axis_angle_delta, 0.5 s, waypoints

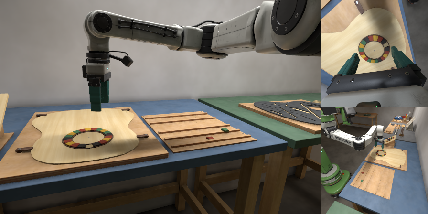R 799 217 132, 0 0 -100, -92 39 0, 94. Base. Camera 167 315 295, 87 -42 -27, -43 -90 4

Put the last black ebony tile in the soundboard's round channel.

done
